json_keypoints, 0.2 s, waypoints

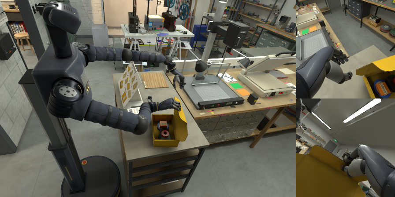R 679 -14 1132, 87 -14 -48, 47 -7 88, 0, tips 15 38 124, 22 49 125, 6 50 125, -13 50 122, -27 52 110. L 749 193 1144, -11 -44 -89, -99 10 7, 36, tips 15 -22 124, 21 -72 126, 4 -73 125, -13 -73 121, -28 -75 109. Base. Camera 261 -765 1860, 20 75 -63, 98 -20 8
{"right": {"points": [574.4, 1.8, 1189.0, 673.8, -13.7, 1122.8, 683.3, -15.1, 1140.4], "thumb": [14.9, 38.0, 124.1], "index": [21.6, 49.4, 125.4], "middle": [6.0, 50.1, 124.8], "ring": [-13.3, 50.1, 122.1], "little": [-27.2, 51.6, 109.9]}, "left": {"points": [762.8, 246.3, 1250.5, 721.8, 195.8, 1145.9, 776.9, 190.2, 1141.8], "thumb": [15.0, -21.8, 123.9], "index": [20.8, -72.2, 125.9], "middle": [3.7, -72.5, 124.9], "ring": [-12.8, -73.4, 121.1], "little": [-27.9, -74.9, 109.5]}, "base": [0.0, 0.0, 0.000]}

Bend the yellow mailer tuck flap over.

{"right": {"points": [576.0, 3.2, 1185.2, 675.4, -12.9, 1119.1, 684.8, -14.4, 1136.7], "thumb": [20.9, 77.5, 101.8], "index": [18.6, 28.3, 114.4], "middle": [5.0, 41.1, 120.8], "ring": [-10.3, 40.1, 117.1], "little": [-24.8, 46.6, 108.0]}, "left": {"points": [763.9, 247.0, 1249.8, 723.1, 196.4, 1145.3, 777.5, 190.8, 1141.2], "thumb": [15.2, -21.7, 123.9], "index": [20.7, -72.1, 125.9], "middle": [3.7, -72.2, 124.9], "ring": [-12.8, -73.3, 121.1], "little": [-27.9, -74.7, 109.5]}, "base": [-0.1, 0.0, 0.001]}
